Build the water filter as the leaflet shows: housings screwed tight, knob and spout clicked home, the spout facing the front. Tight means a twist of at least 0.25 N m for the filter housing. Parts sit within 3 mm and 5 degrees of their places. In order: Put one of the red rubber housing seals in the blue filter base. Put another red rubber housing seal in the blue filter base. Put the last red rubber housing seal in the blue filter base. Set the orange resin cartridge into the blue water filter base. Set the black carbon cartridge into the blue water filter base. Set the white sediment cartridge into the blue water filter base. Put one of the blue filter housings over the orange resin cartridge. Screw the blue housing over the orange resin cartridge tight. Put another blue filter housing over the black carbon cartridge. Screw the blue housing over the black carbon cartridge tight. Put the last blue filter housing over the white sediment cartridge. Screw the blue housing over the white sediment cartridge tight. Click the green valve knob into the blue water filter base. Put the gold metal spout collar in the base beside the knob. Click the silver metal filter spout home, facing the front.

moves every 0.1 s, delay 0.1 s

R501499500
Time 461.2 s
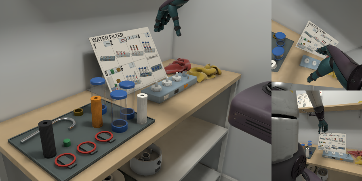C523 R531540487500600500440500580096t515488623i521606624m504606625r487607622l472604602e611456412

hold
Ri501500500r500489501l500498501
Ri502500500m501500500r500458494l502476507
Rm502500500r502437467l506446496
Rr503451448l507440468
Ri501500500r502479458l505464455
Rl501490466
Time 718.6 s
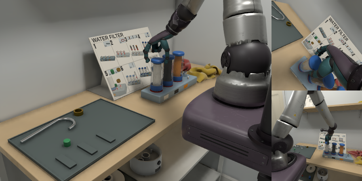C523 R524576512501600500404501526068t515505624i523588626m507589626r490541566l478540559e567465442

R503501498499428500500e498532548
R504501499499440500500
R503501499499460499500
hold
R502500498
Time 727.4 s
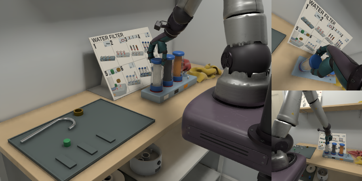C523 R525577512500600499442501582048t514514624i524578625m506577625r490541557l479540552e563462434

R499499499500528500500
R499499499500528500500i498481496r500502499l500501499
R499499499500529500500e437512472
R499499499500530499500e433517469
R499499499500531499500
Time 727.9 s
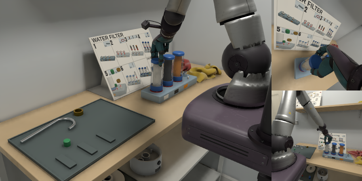C523 R525577512499600499479501598048t514514624i524578625m506577625r490543556l478542551e546463425

R499499499500531499500
R499498499501525499500
hold
hold
hold
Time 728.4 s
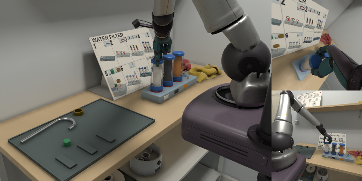C523 R525577512499600500515500599048t514514624i524578625m506577625r490543556l478542551e523472414

hold
hold
Rt504525495i499488498m500487497
R499498499500497499500t501506500i500497500m500497500
R499499499500489499500t500498500i500501500m500501500
R499499499499480500500t500497500i500503500m500503500
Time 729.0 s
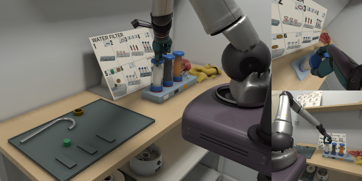C523 R525577512500600500516500599051t514513625i524579625m506578626r490543556l478542551e522473413

R500500499499473500500t500493500i500506500m500506500r500500501l500500501
R500499500500470500500t501491500i500511500m500511500r500498504l500498504e565474530
R501498500501470500500t501494500i500507500m501509499r500499503l500499503
R501497500501471500500t501499500i500502500m501503499r500498506l501498505e563485527
R501497500501472500500l500500503
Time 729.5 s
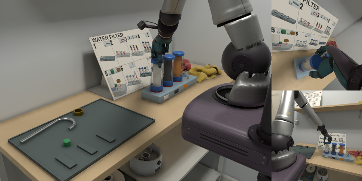C523 R525577512500600499482501598070t514504625i524589625m506590625r490541559l478541554e541464423

R501497500501472501500r500500504l500500503e554494523
R501497500500473501500i500499500r500500502l500500502
R501497500500471501500r500500502
R500498500500464501500r500500502
R500498500500455501500l501500501
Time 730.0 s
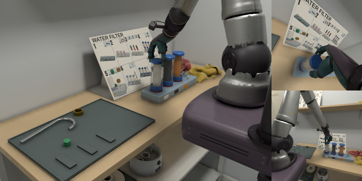C523 R525577512501600499447501585068t515505625i524588626m507588625r490540565l478540558e561462432

R500498500500446501500r500500501
R501498500501439501500l501499501
R501499500501433501500
R502500499500430501500
R502500499499429501500
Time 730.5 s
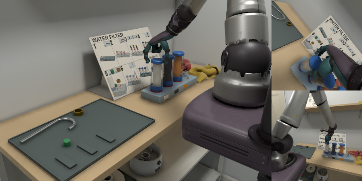C523 R524576512500600501403500526068t515505625i524588626m507588625r490540566l479539560e573466444

R503501499499429500500
R503501499499440500500e495530540
R503501499499460499500
hold
hold
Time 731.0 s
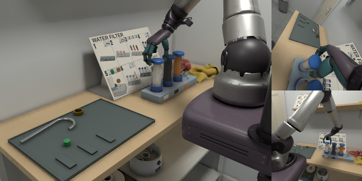C523 R525576513499600500413500450068t515505625i524588626m507588625r490540566l479539560e575477460

hold
hold
hold
Rt500504500i500496500m500495500
R501499499500501500500
R501499499500502500500t500504500i500495500m500495500
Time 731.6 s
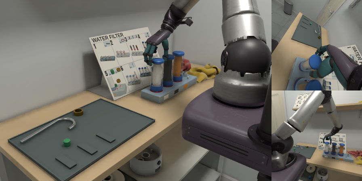C523 R525577512500600500415500447066t515506625i524587626m507587625r490540566l479539560e574478462

Rt500504500i500495500m500495500
R500500499500502500500t500504500i500495500m500495500
R500500499500502500500t500504500i500495500m500495500
R501500499500503500500t500499500i500501500m500501500
R501499499500506500500t501512499i499495499m500495499r500500499l500500499
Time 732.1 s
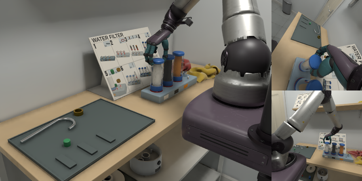C523 R525577512500600500414500449054t515511625i524580626m507580625r490540566l479539560e574478461

R501499499500524500500t502527495i499488498m499488497r500500497l500500497
R500499499501544500500t503536491i498482497m499482495
R500499499501561500500r500500497l501500497
R500498499501569500500t503536490i498480496m499481495r500500497
R500498499500572500500r500500497l501501498
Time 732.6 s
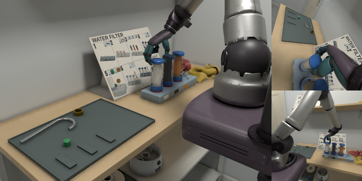C523 R525577512500600500402500482049t515514624i524578625m506578625r490540563l479539556e575473455

R500498499500569500500r500500497l500501498
R501498499501551501500i498482497r500500497l500500498
R501498499501530500500m500483496l500500498
R501498499501513500500t503537490r500501498l500501498
hold
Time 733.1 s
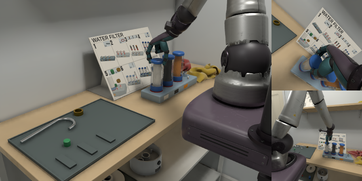C523 R525577512500600499419500558049t515514624i524578625m506578625r490540559l479540553e572464440

hold
Rm500482495r499501499l500501499
R500498499500501500500
R500498499500504500500
R500498499500509500500r500501499
R500498499500512500500
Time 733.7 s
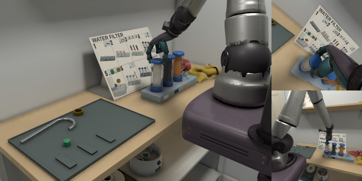C523 R525577512500600500421500562049t515514624i524578625m506578625r490542557l478542551e571464439

R500498499500514500500
R500498499500515500500
R500498499500515500500
R500498499500515500500
R501498500500515500500
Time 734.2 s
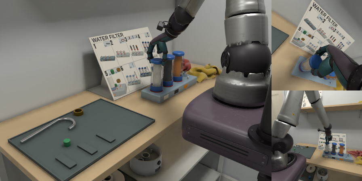C523 R525577512500600500434500575049t513514624i524577625m507578625r490542556l478542551e568463436

R501498500500515500500
R501498500501516500500t508537490m499482494r500501499
R501498500501516499500
R501498500500516499500
R501498500500515499500t511537490m499481494
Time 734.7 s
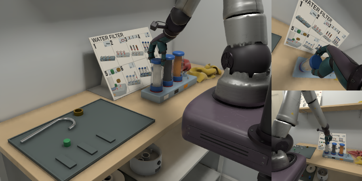C523 R525577512499600500449500586049t510514624i525577625m507578625r490543556l478542551e563462433

R502498500500515500500
R502498500500513500500t514537490
R501499499500499500500
Rt516537489
hold
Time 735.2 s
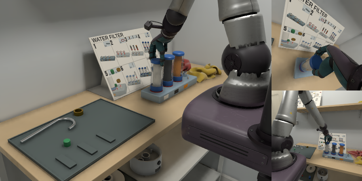C523 R525577512500600500463500593048t508514624i525576625m507578625r490543556l478542551e555462429

Rt516538489i496483496
hold
Rt513531493i497486497m499485495
R501499499500502500500t505512499i499495499m500494499
Rt500499500i501501500m500501500
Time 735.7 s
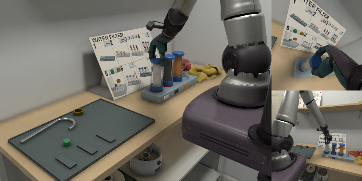C523 R525577512500600500457500590049t511514624i524577625m506578625r490543556l478542551e558462431

R501498499500503500500t500497500i501503500m500503500
R501496498500502500500t501496500i500505500m500504500
R497486494500499500500t503489500i499512500m500512500r500499502l500499501
R492476488500495500500t504492500i499509500m500510500r500498506l500498505
R481476474500489500500t503497500m500504500r500499504l500499504
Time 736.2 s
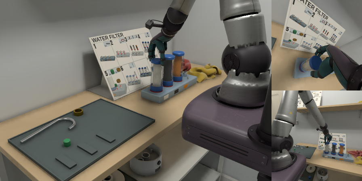C523 R524575512500600500458500591068t512505624i525587626m507588626r490542557l478541552e557461429

R469484460500483500500t502502500i499500500m500498500r500497504l500499503
R461498449500478500500r500498504l501498503
R456509444500475500500l501499503
R455516442500474500500t501501500
R455520442500474500500r500501502l500500501
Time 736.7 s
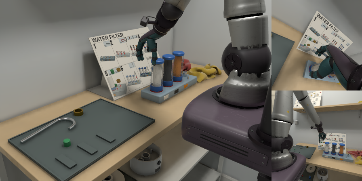C523 R511572495500600500437500578069t514505624i524588625m507588626r490539564l479539558e560459420

R454521442500474500500l500500502
R454521443499474500500
R454521442499474500500
R454520443499474501500
R454520442500474501500
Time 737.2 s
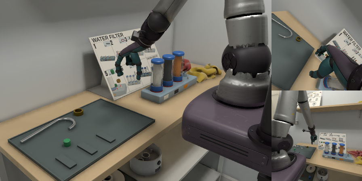C523 R494580473501600500414501552068t515505624i524588625m507588626r490540566l479539560e562460426

R454520443500474501500
R454520442500474501500
R454520442500474501500e475522538
R454520442500474501500e468523533
R454521443500474501500e461524526
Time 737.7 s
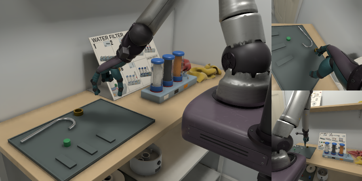C523 R476589451500600500402500519068t515505624i524588625m507588626r490540566l479539560e557466440

R454521442499474500500e454524517
R454521442500474500500e449524508
R455521442500475500500
R456520444500475501500e445522492
R462522451500478501500e451523493
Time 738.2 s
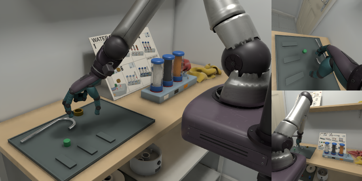C523 R458597428501600500401501485068t515505624i524588625m507588626r490540566l479539560e539474446

R469522461499482501500e459525498
R481518475e473520501
R491510487500494500500e485513503
Re494506503
hold
